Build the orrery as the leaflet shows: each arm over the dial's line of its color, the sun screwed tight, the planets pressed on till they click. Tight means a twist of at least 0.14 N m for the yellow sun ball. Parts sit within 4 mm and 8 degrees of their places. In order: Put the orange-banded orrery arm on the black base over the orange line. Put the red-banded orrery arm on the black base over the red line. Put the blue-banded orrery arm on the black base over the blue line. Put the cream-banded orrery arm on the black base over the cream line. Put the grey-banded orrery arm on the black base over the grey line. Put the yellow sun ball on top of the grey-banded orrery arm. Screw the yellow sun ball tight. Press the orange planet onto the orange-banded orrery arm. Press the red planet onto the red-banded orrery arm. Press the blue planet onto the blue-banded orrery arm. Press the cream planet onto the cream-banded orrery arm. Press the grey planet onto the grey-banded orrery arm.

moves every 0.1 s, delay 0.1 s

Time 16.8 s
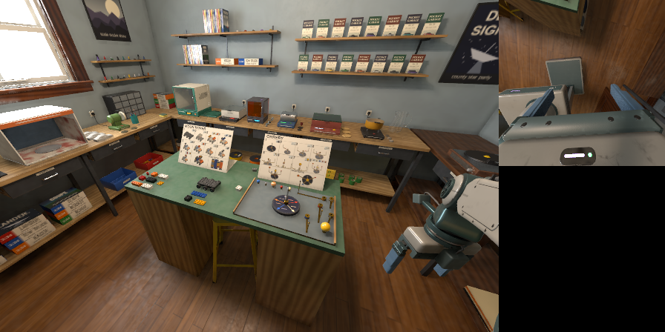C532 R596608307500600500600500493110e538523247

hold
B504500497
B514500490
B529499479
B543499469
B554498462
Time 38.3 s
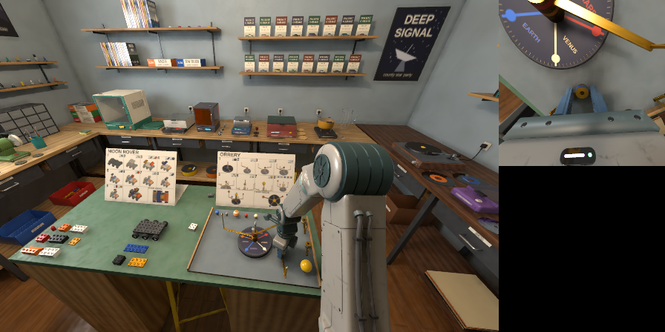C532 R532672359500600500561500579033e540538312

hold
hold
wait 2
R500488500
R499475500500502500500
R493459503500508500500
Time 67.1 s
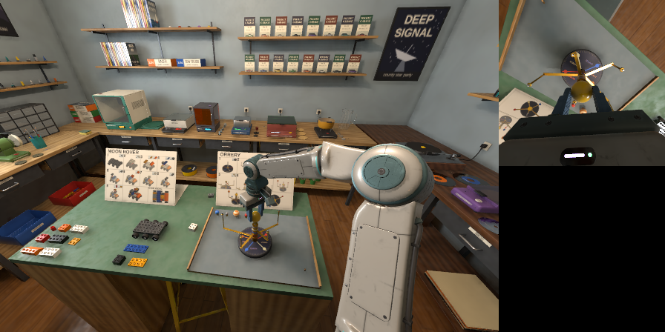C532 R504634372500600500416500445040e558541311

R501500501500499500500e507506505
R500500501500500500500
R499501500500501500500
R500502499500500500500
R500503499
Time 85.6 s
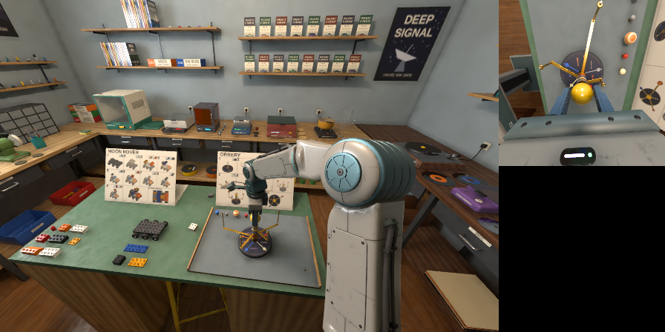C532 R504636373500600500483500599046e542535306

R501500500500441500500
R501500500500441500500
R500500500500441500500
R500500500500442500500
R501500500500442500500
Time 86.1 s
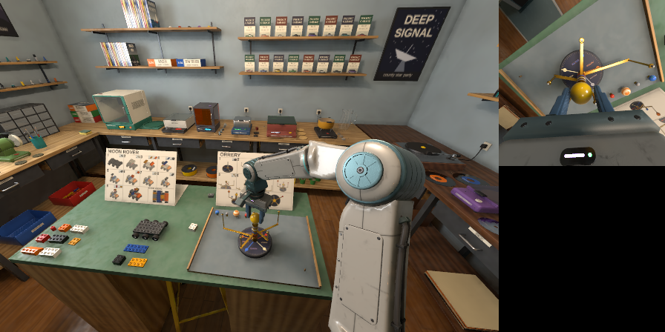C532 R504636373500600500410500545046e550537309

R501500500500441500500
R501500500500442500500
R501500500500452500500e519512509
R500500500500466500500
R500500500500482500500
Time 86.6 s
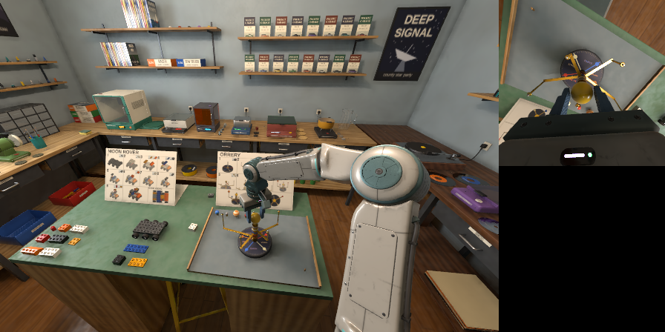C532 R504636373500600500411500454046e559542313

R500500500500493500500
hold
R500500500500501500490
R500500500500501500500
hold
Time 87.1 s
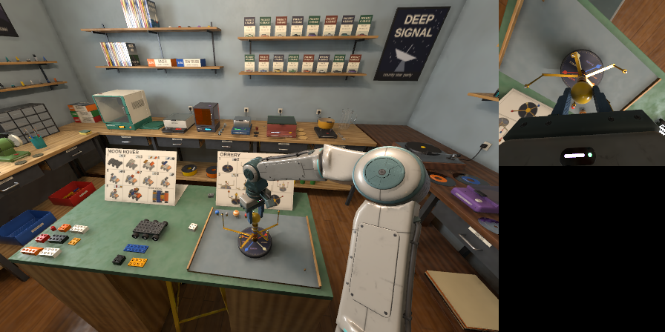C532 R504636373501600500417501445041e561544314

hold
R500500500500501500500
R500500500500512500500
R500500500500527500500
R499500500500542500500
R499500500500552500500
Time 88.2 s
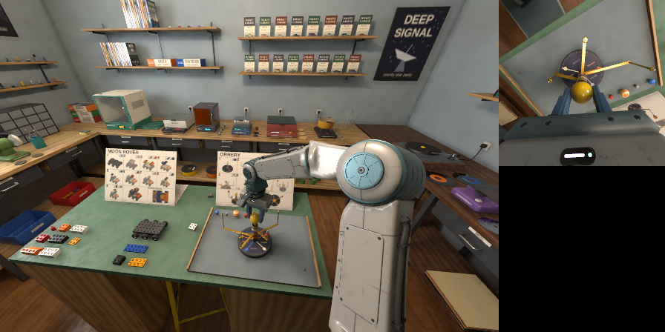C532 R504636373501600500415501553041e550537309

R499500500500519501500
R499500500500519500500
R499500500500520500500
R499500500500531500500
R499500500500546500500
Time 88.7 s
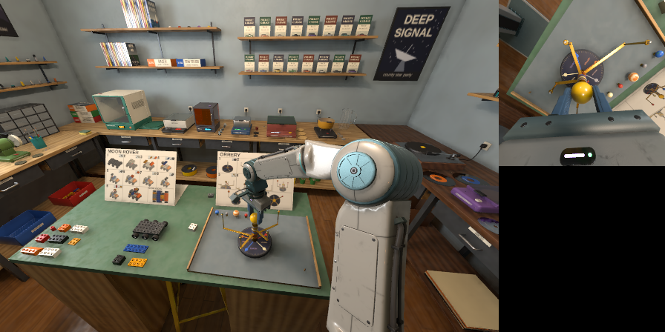C532 R504636373500600500440501580041e546536307

R498500500501555500500
R498500500501558500500
R498500500500558501500
R498500501501559501500
R498500501501559500500
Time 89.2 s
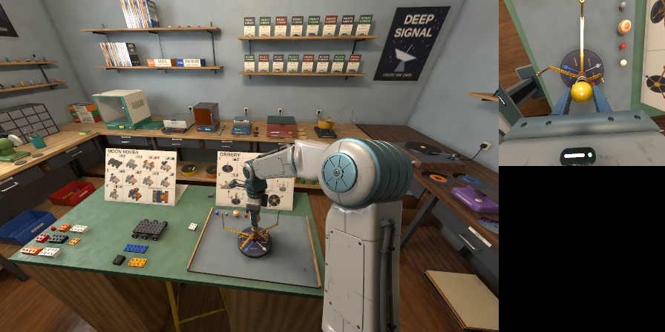C532 R504636373500600500533500594041e540534305

R498500501500558500500
R499500501500558500500
R499501501501558500500
R499501501501558500500
R499501501500558500500
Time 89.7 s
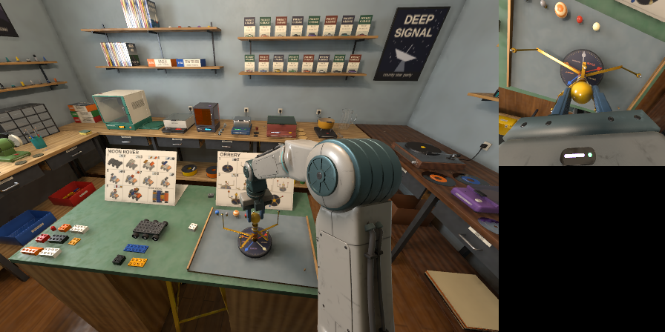C532 R504636373500600500600500509041e532533302

R499501501500558500500
R499501501500559500500
R499501501500559500500
R499501500500558500500
R499501500500558499500e493500498
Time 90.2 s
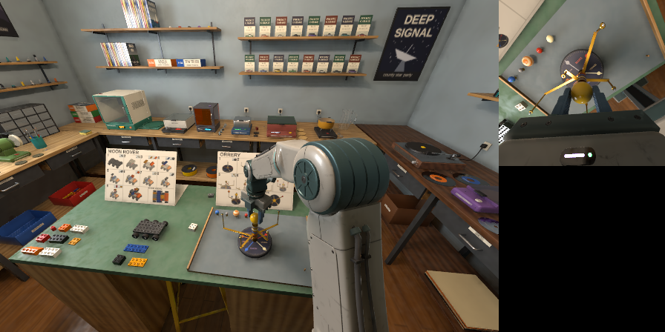C532 R504636373500600500567500425041e528533301

R499501500500558499500
R499501500500558500500
R499501500500559500500
R499501500500559500500
R499501500500558500500
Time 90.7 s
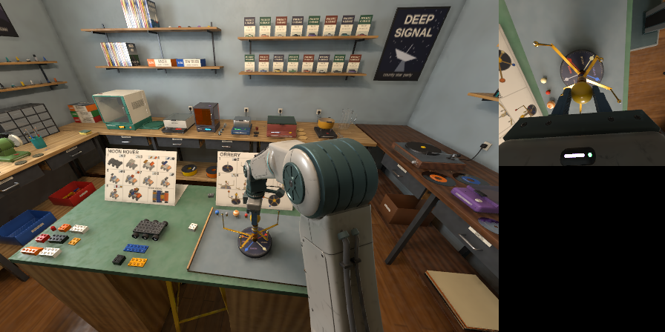C532 R504636373500600500470500405041e524532300

R499501500500549500500
R499501500500538500500
R499501500500523500500
hold
hold
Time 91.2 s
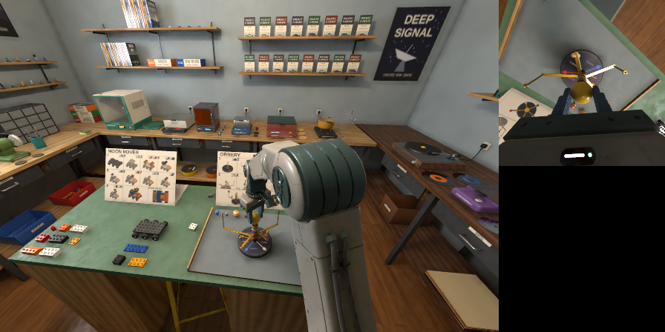C532 R504636373500600500417500445041e520533299

hold
R499501500500500500515
R499501500500500500505
hold
hold
R501500499500494500500
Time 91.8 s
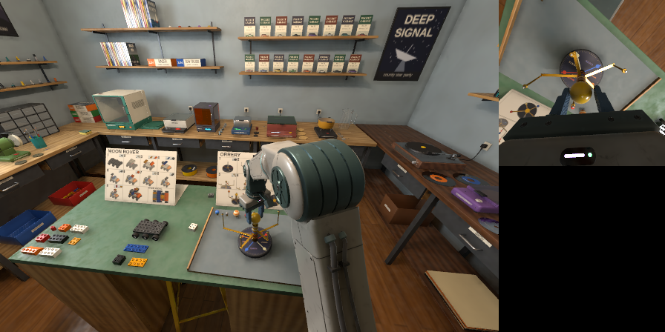C532 R504636373500600500416500445046e520533299

R501500500500480500500
R501500500500465500500
R501499501500452500500
R500500500500445500500
R500500500500442501500
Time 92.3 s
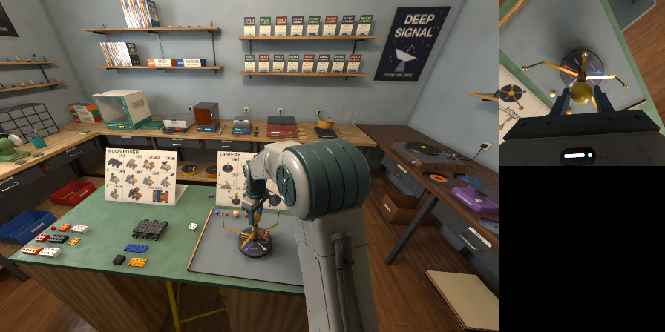C532 R504636373501600500448500415046e522532299

R500500500500441500500
R500499501500441500500
R500500501500441500500
R500500500499442500500
R500500500500442500500
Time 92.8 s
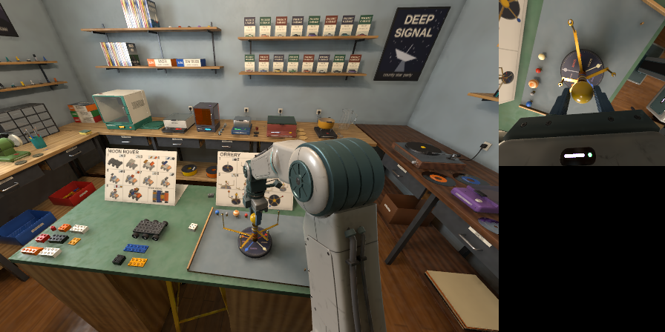C532 R504636373500600500547500412046e527532301

R500500500500441500500
R500500500500441500500
R500500500500441500500
R500500500500442500500e514502505
R500500499500442500500
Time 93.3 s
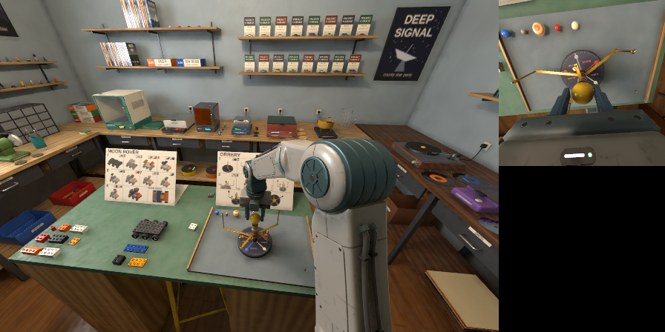C532 R504636373500600500600500496046e531533302

R500500500500442500500
R500500499500441500500
R500500500500441500500
R500500500500441500500
R500500500500442500500
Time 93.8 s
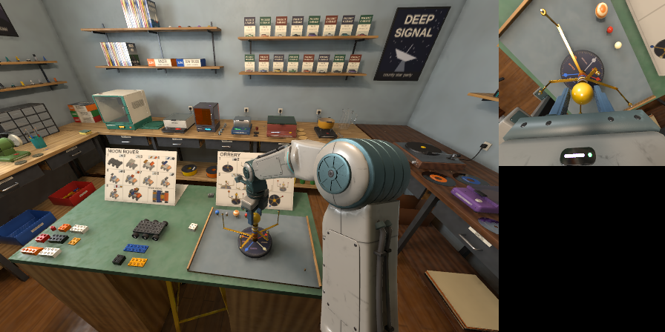C532 R504636373500600500545500589046e539534305

R500500499500442500500
R501500499500441500500
R501500500500441500500
R500500500500441500500
R500500500500442500500e518506508
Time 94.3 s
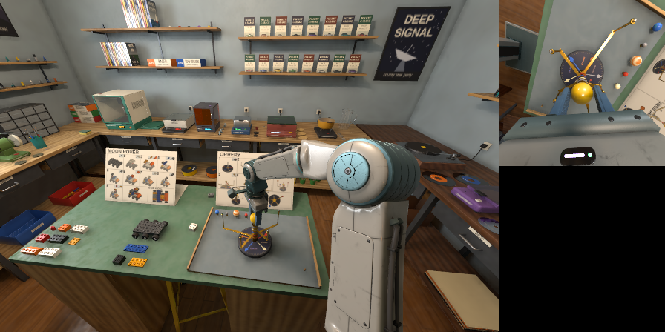C532 R504636372500600500455500589046e545536307

R501499500501442500500
R501500500500442500500
R501500500500441500500
R500500501500441500500
R501500500500447500500
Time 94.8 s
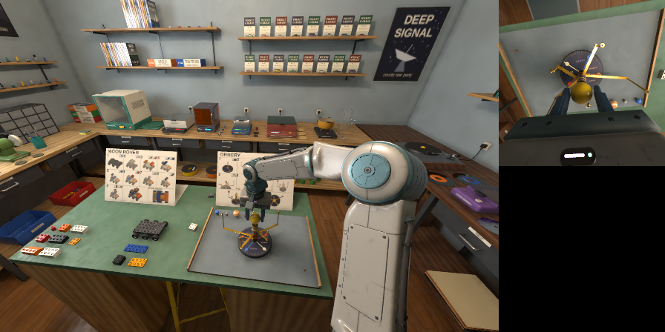C532 R504636372500600500400500506046e554540311

R500500500500459500500
R500500500500474500500
R500500500500488500500
hold
hold
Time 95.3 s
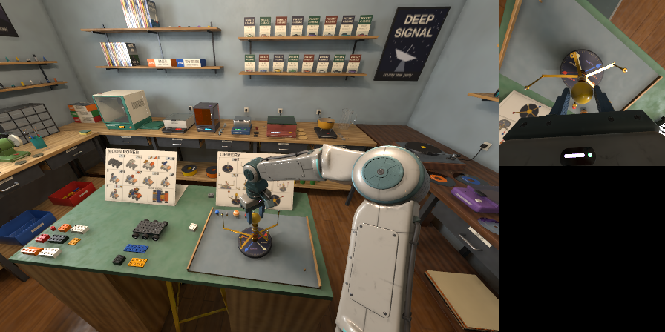C532 R504636373500600500416500446046e560543313

R500500500500500500490
hold
hold
hold
R500500500500506500500
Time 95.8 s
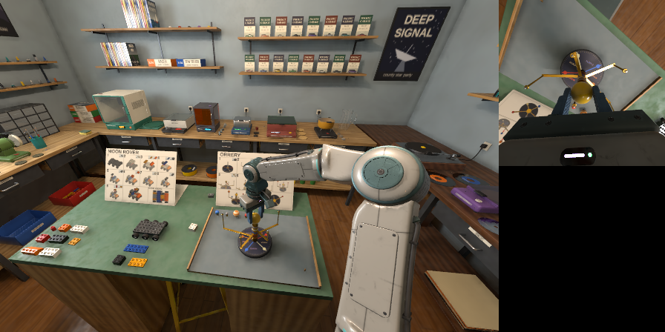C532 R504636373500600500416500446041e560543314

R500500500500520500500
R500500500500535500500
R500500500500547500500
R499500500500555500500
R499500500500558500500
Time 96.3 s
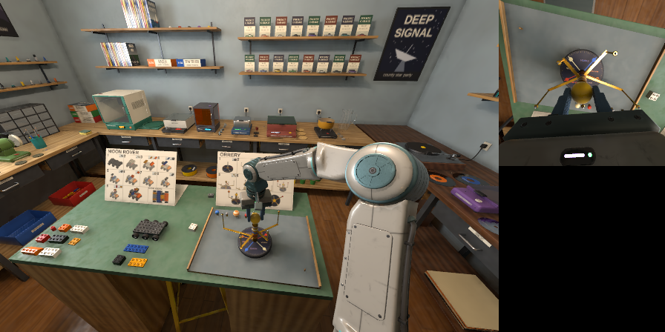C532 R504636373500600500400500496041e556540311

R499500500500558501500
R499500500500558501500
R499501500500558500500
R499501500501558500500
R499501500501558500500
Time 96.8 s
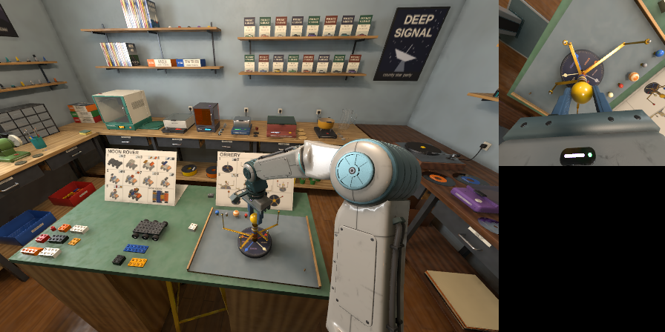C532 R504636373500600499446501584041e546536308

R499501500500558500500
R499501500500558500500
R499501500500558500500
R499501500501558500500
R499501501501558500500e491499497
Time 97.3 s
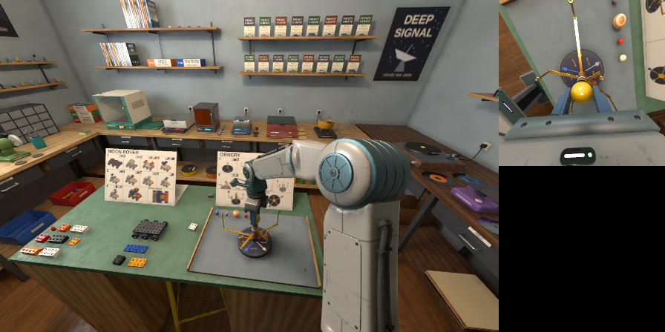C532 R504636373500600500544500590041e538534305

R499501501500558500500
R499501501500558500500
R499501501500558500500
R499501501501558500500
R499501501501558500500
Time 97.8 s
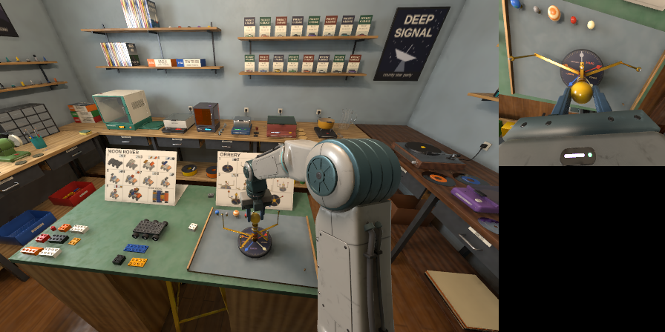C532 R504636373500600500600500508041e533533303

R499501501500558500500
R499501500500558500500
R499501500500558500500
R499501500500558500500
R499501500500558500500
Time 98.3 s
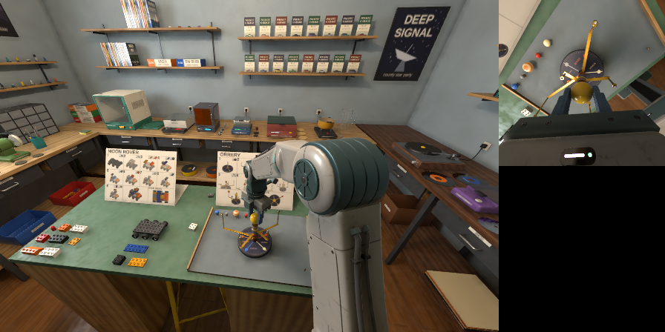C532 R504636373500600500558500419041e528532301

R499501500500558500500
R499501500500558500500
R499501500500556500500
R499501500500550500500
R499501500500543500500
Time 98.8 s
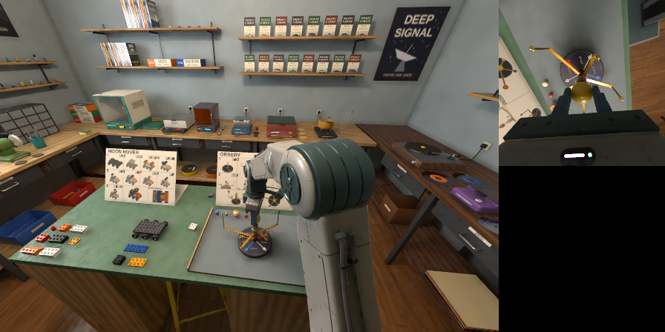C532 R504636373500600500462500407041e522532299

R499501500500536500500
R499501500500529500500
R499501499500523500500
R499501499500517500500
hold
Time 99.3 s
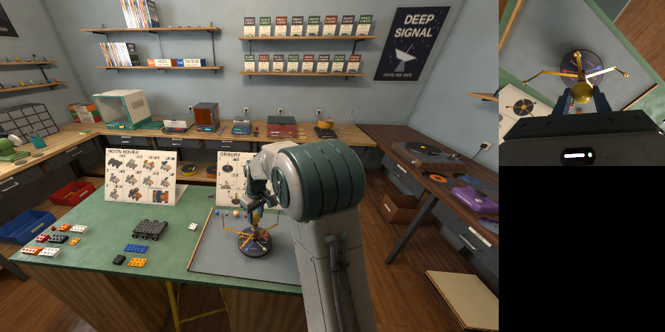C532 R504636373500600500419500441041e519533298

hold
R499501500500500500500
hold
hold
R499501499500506500500
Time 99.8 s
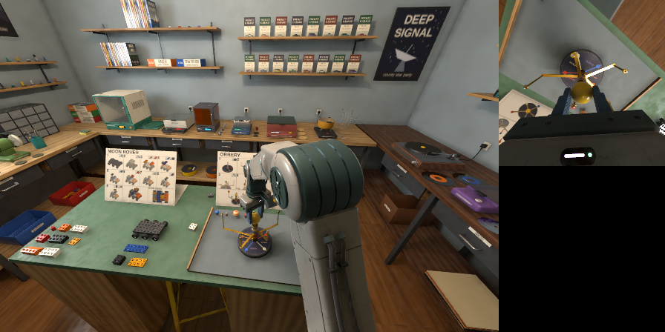C532 R504636373500600500416500445041e519533299

R499501499500512500500
R499501499500516500500
R499501499500516500500
R499502499499517500500
R499502499499516500500e485503498
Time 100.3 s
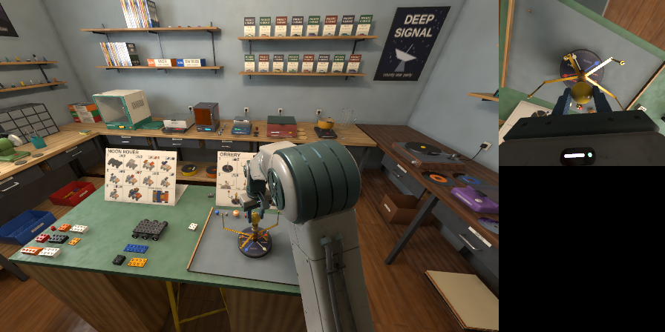C532 R504636373500600500405500469041e517533298

R499501499500510500500
R499501499500504500500
hold
hold
R499501499499500500514
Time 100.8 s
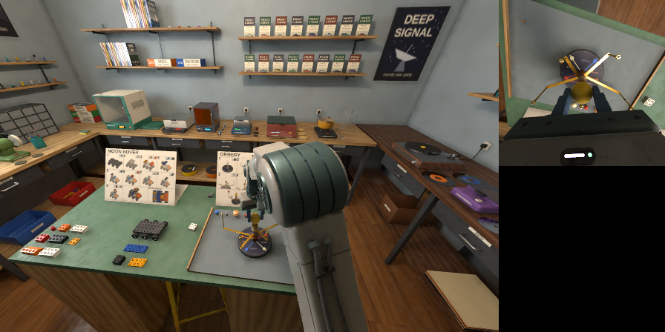C532 R504636373500600501403500477041e514533297

R499501499499500500510
R500501500
hold
R501492500e498498496
R500478500e499495490
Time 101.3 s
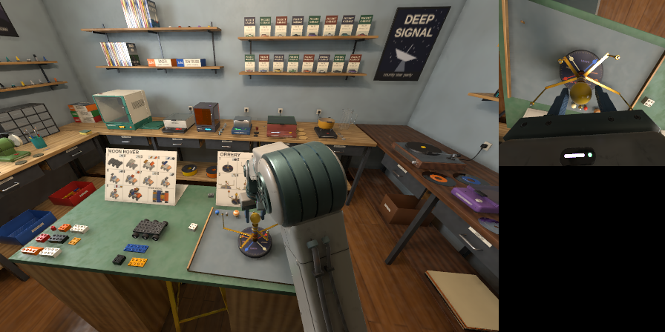C532 R504636373500600500403500477051e514533298

R494473508500490500500e497499496
R485480522498473499500
R478495533496459498489
R477509535495453497500
R479519532496451497500
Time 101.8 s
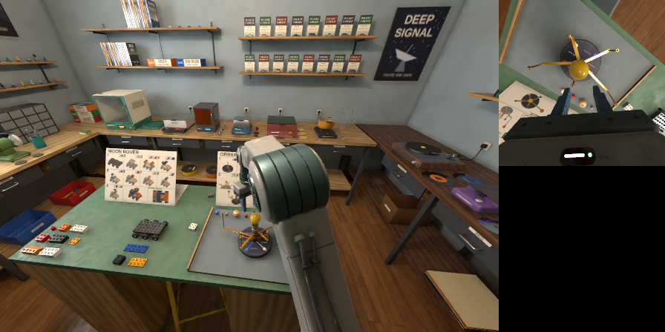C532 R498628382503600497420500440040e511536301

R481523530497451496500
R482524529498452496500
R483525528499452496500
R484527528500452496500
R484530527501452496500
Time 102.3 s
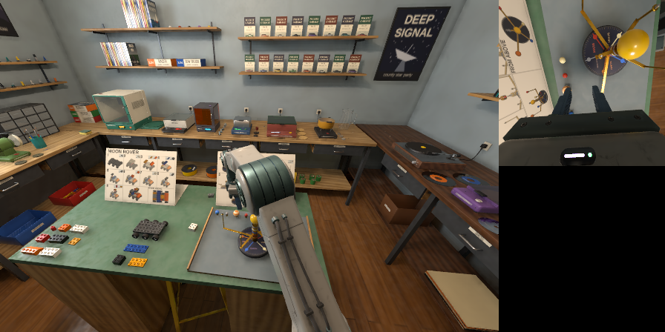C532 R488640397513599499493499400040e505550318

R485532526502454496500
R486534524502456496500
R489532519502463497500
R493527511502473498500
R497517505502484499500
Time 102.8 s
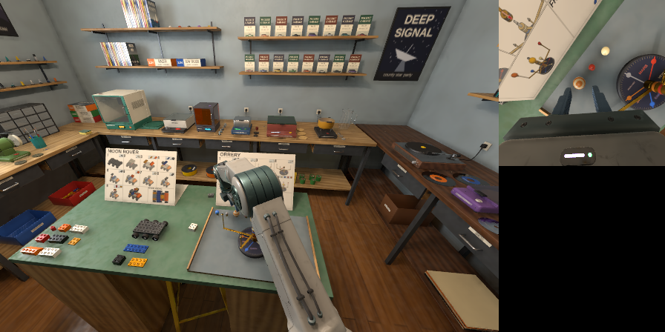C532 R482657409516598512563499422040e502561327

R499508501
hold
hold
hold
hold
R500508501
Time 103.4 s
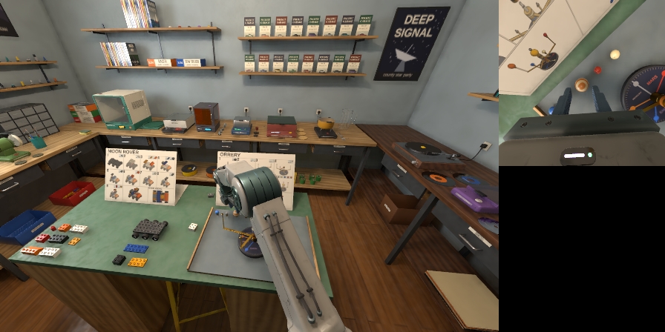C532 R481660410516598515570500428040e502563329

R501516502
R502521502
R503519503
R503514502
R502508502
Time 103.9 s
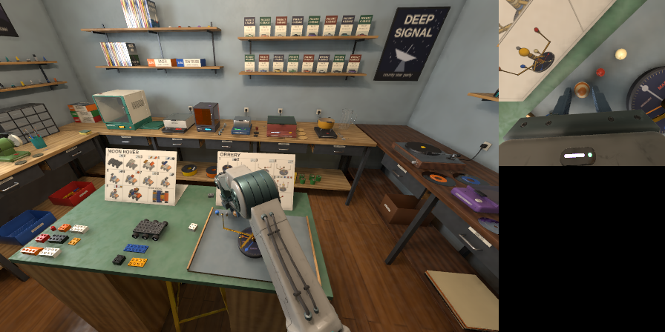C532 R482668411516598515570500428040e501566331

hold
hold
R500500499500500500460
hold
hold
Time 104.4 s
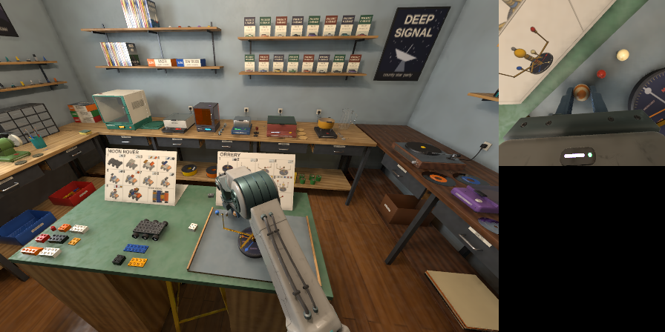C532 R482669411516598515570500428030e501567332

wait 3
R500497500
R500491500500499500500
R498480499500496501500
R497470497500490501500
R495463493500475500500
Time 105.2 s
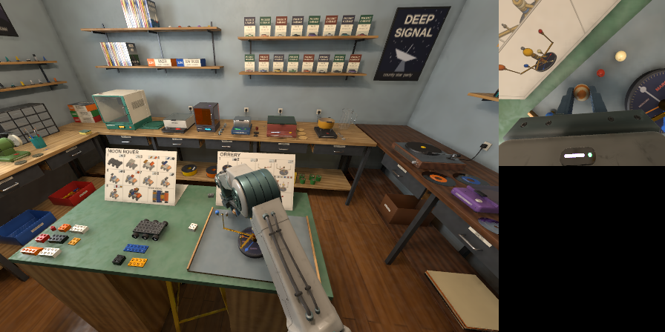C532 R482664411514598516572500431030e502565330

R494460489500459500500
R492462486500450500500
R492466483500448500500
R491470481500448500500
R490471479500448500500
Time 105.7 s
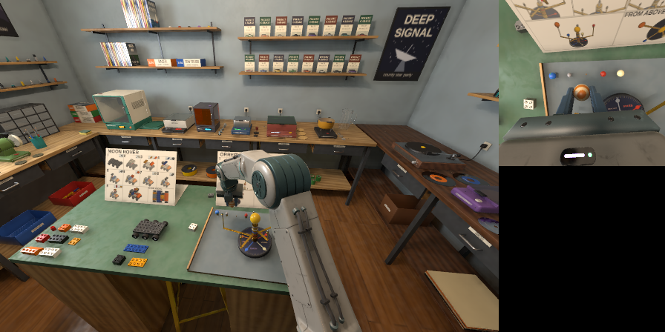C532 R477644403498598522600500509030e517548321

R490473477499448500500
R489475475499448500500e531489494
R488477471500449500500e528491495
R488480470500452500500
R490490474500462500500
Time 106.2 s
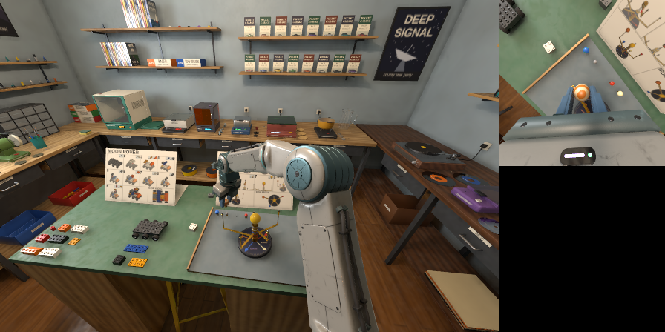C532 R471632389482598512555499584030e531542317

R493501482499474500500
R496505490499486500500
hold
hold
hold
